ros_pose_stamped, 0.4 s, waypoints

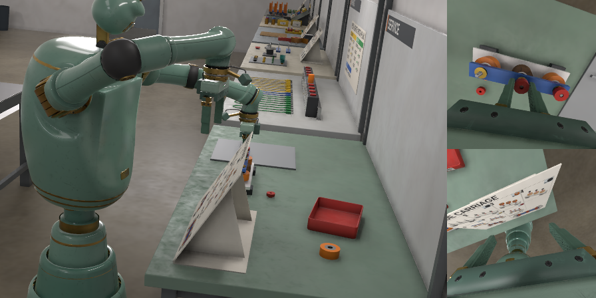R 451 -146 350, 0 0 -100, 0 -100 0, 110. L 435 404 110, 0 0 -100, -19 98 0, 28. Base. Camera 856 -1664 769, -22 93 -30, 96 26 9
right_pose: {position: {x: 0.4514, y: -0.1464, z: 0.3505}, orientation: {x: 1.000, y: 0.000, z: -0.001, w: 0.000}}
right_gripper: {position: 0.1100}
left_pose: {position: {x: 0.4348, y: 0.4042, z: 0.1099}, orientation: {x: -0.098, y: 0.995, z: 0.001, w: 0.001}}
left_gripper: {position: 0.0283}
base: {forward: 0.0000, left: 0.0000, turn_left: 0.000}

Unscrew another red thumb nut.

right_pose: {position: {x: 0.4511, y: -0.1466, z: 0.3503}, orientation: {x: 1.000, y: 0.000, z: -0.001, w: 0.000}}
left_pose: {position: {x: 0.4356, y: 0.4043, z: 0.1096}, orientation: {x: -0.542, y: 0.840, z: 0.002, w: 0.000}}
left_gripper: {position: 0.0187}
base: {forward: 0.0001, left: 0.0001, turn_left: -0.001}
